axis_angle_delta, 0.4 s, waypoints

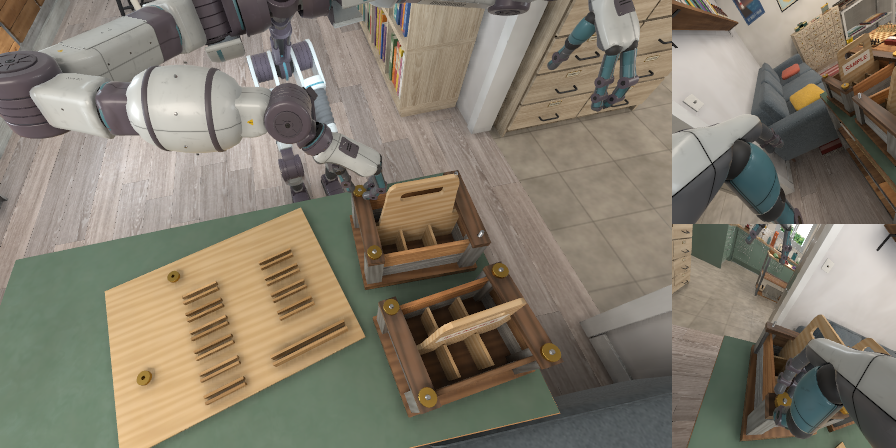R 670 5 913, 0 3 -100, 58 82 2, 17, tips 20 37 152, 34 73 154, 9 77 154. L 680 498 1045, 0 1 -100, -100 -1 0, 119, tips 21 14 152, 30 -130 154, 6 -130 154. Camera 1088 -155 1523, -49 11 -86, 34 94 -7

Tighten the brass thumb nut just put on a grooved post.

right position: 0.3 0.1 0.4; rotation: 0.01 -0.03 -1.00 31.6; gripper: 0.3; thumb: 0.5 3.0 -1.1; index: -0.3 -1.3 -0.5; middle: -0.1 -1.8 -0.7
left position: 0.0 0.0 0.0; rotation: -0.65 0.23 -0.72 0.4
